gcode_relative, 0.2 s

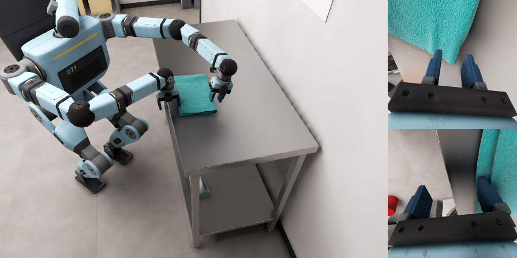R 590 93 916, 3 2 -100, 71 71 3, 80. L 788 204 966, -21 -22 -95, 67 67 -30, 36. Camera 1281 -736 1887, -37 57 -73, 84 54 -1

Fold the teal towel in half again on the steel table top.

T1 G91 G1 X0.0 Y0.1 Z0.0
T2 G91 G1 X-1.1 Y1.3 Z1.6 A0.2 B-0.3 C0.0 S35.5
